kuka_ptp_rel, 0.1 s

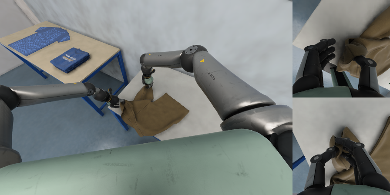R joints 85 5 -122 55 -57 3 -82, 668 -101 890, 17 -7 -98, -67 -74 -6, 6, tips 0 -13 144, 23 -6 144, 0 10 147, -23 1 145. L joints 79 41 -118 96 -33 -8 -131, 535 150 857, 19 -33 -92, -3 -94 33, 32, tips 0 26 145, 23 -23 147, 0 -24 146, -23 -23 146. Torso joints 859. Base. Head -8 58. Camera 125 -8 1571, 52 -8 -85, -14 -99 0

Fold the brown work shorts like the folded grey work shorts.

R: PTP_REL {A1 0.22, A2 0.22, A3 -0.10, A4 0.22, A5 0.32, A6 -0.61, A7 0.00}
R: GRIP(0.0)
L: GRIP(31.8)
